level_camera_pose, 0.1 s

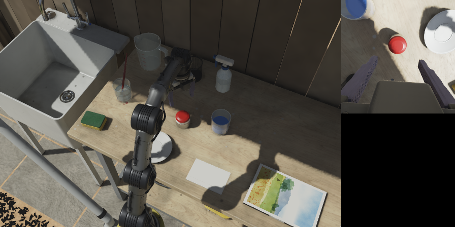R -9 1111 812, 0 100 0, -87 0 -49, 80. Camera 1293, -4 83 56, 100 5 0
R498778453500600500413500451080

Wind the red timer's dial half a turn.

R498777453500600500413500451080
